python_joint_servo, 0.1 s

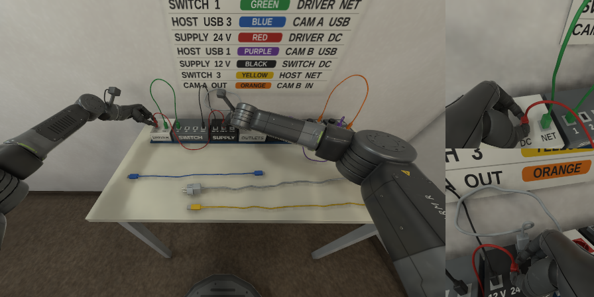R joints 96 19 -90 78 40 -59 119, 713 -7 82, 36 53 -77, 84 -54 3, 0, tips 15 38 124, 18 58 126, 6 45 63, -10 43 57, -22 42 51. L joints 92 47 -80 53 116 -45 10, 718 309 84, 7 -63 -77, -100 -8 -3, 0, tips 16 -36 124, 16 -57 126, 7 -44 63, -10 -43 57, -22 -42 51. Torso joints 182. Base. Head 0 35. Camera 164 1 466, 71 0 -70, 0 -100 0
right.servo_j([1.670, 0.335, -1.569, 1.358, 0.690, -1.028, 2.075])
right.gripper.move(0.000)
right.move_thumb(0.015, 0.038, 0.124)
right.move_index(0.018, 0.058, 0.126)
right.move_middle(0.006, 0.045, 0.063)
right.move_ring(-0.010, 0.043, 0.057)
right.move_little(-0.022, 0.042, 0.051)
left.servo_j([1.602, 0.814, -1.398, 0.930, 2.024, -0.794, 0.178])
left.gripper.move(0.000)
left.move_thumb(0.016, -0.036, 0.124)
left.move_index(0.016, -0.057, 0.126)
left.move_middle(0.007, -0.044, 0.063)
left.move_ring(-0.010, -0.043, 0.057)
left.move_little(-0.022, -0.042, 0.051)
torso.move(0.182)
base.move(0.000, 0.000, 0.000)
head.move(0.002, 0.611)

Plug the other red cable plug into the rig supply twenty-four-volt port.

right.servo_j([1.655, 0.329, -1.573, 1.343, 0.680, -1.017, 2.077])
right.move_thumb(0.017, 0.061, 0.114)
right.move_index(0.020, 0.034, 0.115)
right.move_ring(-0.010, 0.043, 0.056)
right.move_little(-0.021, 0.042, 0.052)
left.servo_j([1.580, 0.799, -1.385, 0.897, 2.041, -0.800, 0.151])
left.move_thumb(0.018, -0.060, 0.114)
left.move_index(0.021, -0.031, 0.114)
left.move_middle(0.007, -0.044, 0.064)
left.move_ring(-0.010, -0.043, 0.056)
